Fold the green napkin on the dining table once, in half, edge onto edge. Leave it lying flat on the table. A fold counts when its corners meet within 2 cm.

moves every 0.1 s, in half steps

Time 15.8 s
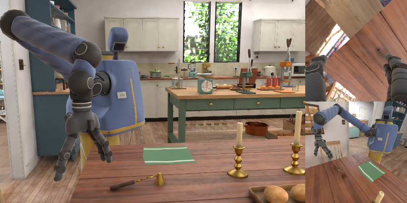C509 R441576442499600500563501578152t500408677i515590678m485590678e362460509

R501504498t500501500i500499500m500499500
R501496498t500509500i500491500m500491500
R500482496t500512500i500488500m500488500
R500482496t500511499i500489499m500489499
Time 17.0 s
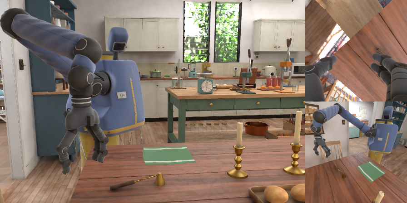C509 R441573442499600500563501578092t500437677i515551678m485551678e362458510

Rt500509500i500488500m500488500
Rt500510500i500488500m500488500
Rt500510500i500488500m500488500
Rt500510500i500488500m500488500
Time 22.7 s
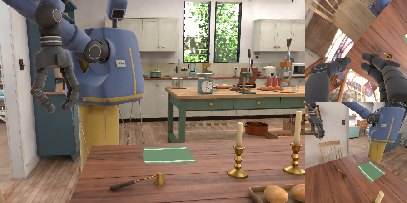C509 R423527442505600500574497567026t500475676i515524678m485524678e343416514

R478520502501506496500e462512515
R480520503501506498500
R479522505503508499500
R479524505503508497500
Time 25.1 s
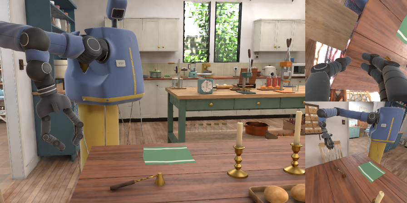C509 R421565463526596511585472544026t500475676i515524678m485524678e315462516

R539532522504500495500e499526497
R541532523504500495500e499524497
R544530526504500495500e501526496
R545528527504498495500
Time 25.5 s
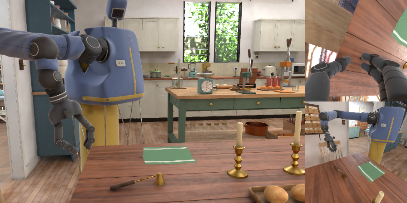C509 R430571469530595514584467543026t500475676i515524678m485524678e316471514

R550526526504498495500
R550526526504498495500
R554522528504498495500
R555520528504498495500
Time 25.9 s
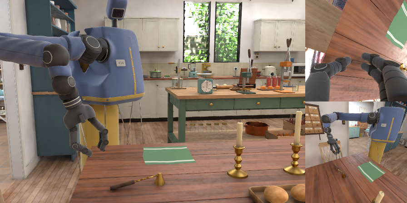C509 R441575476532593517582463544026t500475676i515524678m485524678e320478511

R555518528504496495500
R555514528
R555512528501496496500
R557512529501494496500
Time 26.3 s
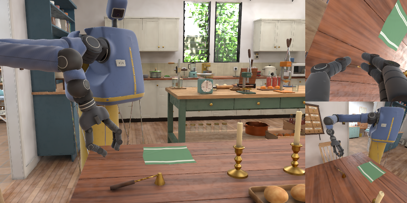C509 R452577482534592519580461545026t500475676i515524678m485524678e326486507

R557510529501494496500e524512484
R557508531501496498500e527494481
R563504536501494496500e532492478
R575504545503492497500e545498473
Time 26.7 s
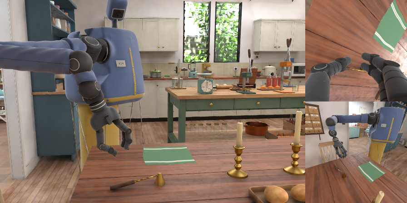C509 R460579488535591521578459547026t500475676i515524678m485524678e331489504

R581504550503492499500e550504472
R577504550501492498500e552504471
R563506542500492500500e540502479
R546504536502492501500e537500482
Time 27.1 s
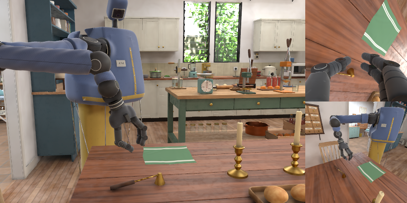C509 R477579499534591524575459552026t500475676i515524678m485524678e343491498

R542504536502492501500e537496482
R542506536501492503500e540490481
R542504534501494503500e539494483
R539504533501494503500e541494484
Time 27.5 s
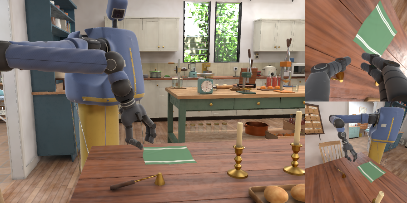C509 R486579507531591527573459555026t500475676i515524678m485524678e353491494

R534504533499492502500e541488484
R532502532499492504500e541480484
R531502530499492504500e543482485
R528500526499494504500e543478485
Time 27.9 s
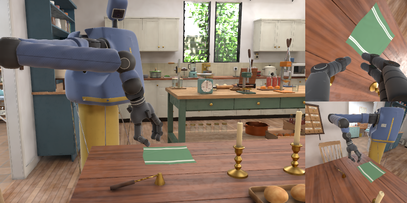C509 R492579514527592527571462560026t500475676i515524678m485524678e363488490

R525500525499494504500e539478488
R523500524498492506500e541478488
R520500521496494505500e539472488
R518500520496494505500e535472492
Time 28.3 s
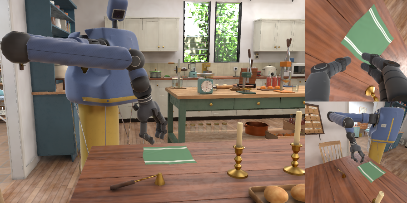C509 R498579521522594526569466564026t500475676i515524678m485524678e373483487

R517496517496494505500
R516498515496494505500
R513500511496496505500
R511498511493496506500e537448493
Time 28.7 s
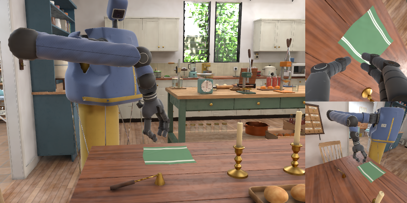C509 R501577524518595523567471568026t500475676i515524678m485524678e381480486

R507498509493496506500e536436495
R508494507493496506500e536450497
R504498506495496507500e531466497
R506496502494496504500e526466500
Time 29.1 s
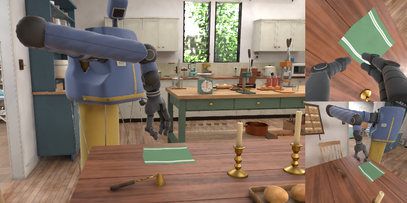C509 R502576526513597519566477571026t500475676i515524678m485524678e389470485

R502498501494496504500e525464501
R502498501493498506500e528464500
R503496499493498506500e530462501
R501496498494498504500e520464504
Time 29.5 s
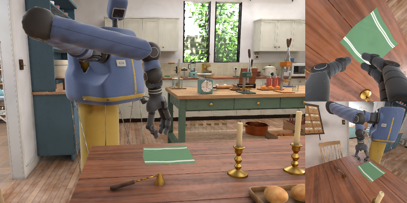C509 R502575527510598515566482573026t500475676i515524678m485524678e395463485

R499496497494498504500e522468504
R498496495494498504500e522470504
R500496494494498504500e520464504
R498498495496498505500
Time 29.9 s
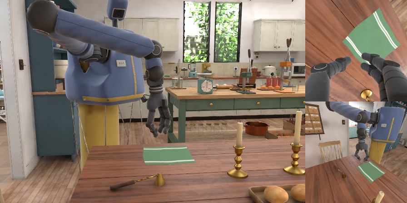C509 R502573526507599510565488575026t500475676i515524678m485524678e399457486

R498496495496498505500e517468505
R496498494494500504500e517464507
R498496493494500504500e513466505
R497496492495500502500e512470507
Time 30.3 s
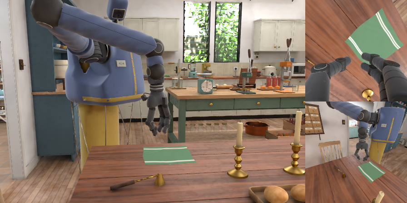C509 R501571525504600506565493576026t500475676i515524678m485524678e402451487

R497498492497500503500e510472506
R497498492497498503500e513480505
R497498492497498503500e513480505
R498498493497500503500e511480504
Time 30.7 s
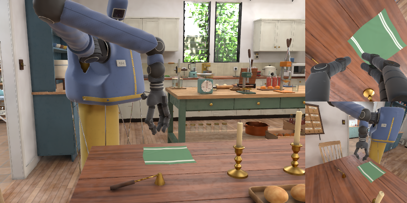C509 R501570524502600504564496577026t500475676i515524678m485524678e404446488

R498500493497500503500e507478505
R498500493497500501500e506478507
R498500495497500501500
R498500495497500501500
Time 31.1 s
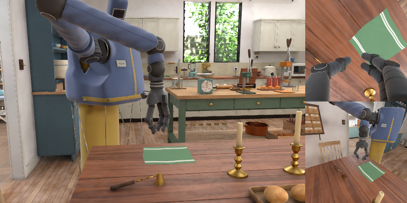C509 R500569524501600501564498577026t500475676i515524678m485524678e406443489

R498502495
R500502496499500502500
hold
hold
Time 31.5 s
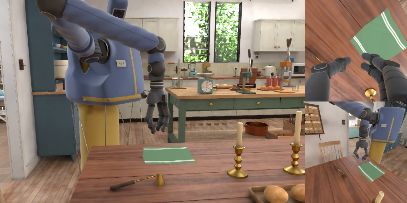C509 R500569523500600501564500577026t500475676i515524678m485524678e407443489

hold
R499524497e504500500
R499546497e512508498
R501566496
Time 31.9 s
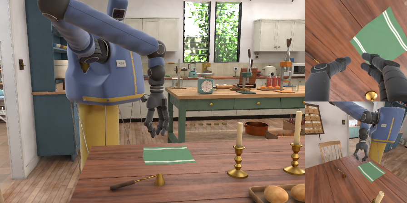C509 R500573523500600501564500577026t500475676i515524678m485524678e408444489

R503572497e507548488
R501560498e499558487
R499542497499500497500e495540491
R499522497
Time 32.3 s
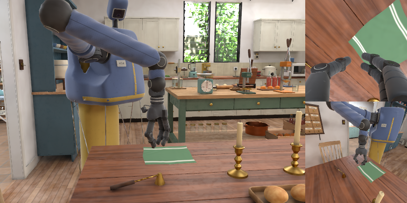C509 R500585523500600500564500577026t500475676i515524678m485524678e410455486

hold
R501504498
hold
R498510499
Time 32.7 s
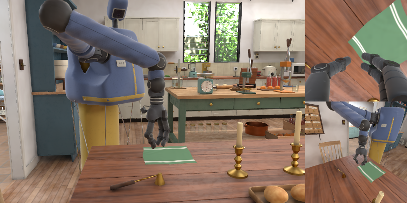C509 R500586523501600500564500577026t500475676i515524678m485524678e410456486

R478534511
R459562522502500501500
R459570522
R473562515e485552494
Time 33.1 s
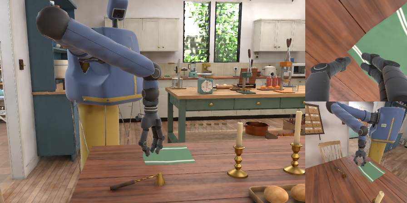C509 R492598527500600500564500577026t500475676i515524678m485524678e407462485

R489538506e489542496
R496516500e492516499
hold
hold
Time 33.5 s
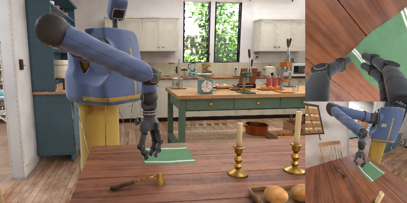C509 R491601528500600500564500577026t500475676i515524678m485524678e406468485

hold
hold
R501508498
R501512498
R501514496
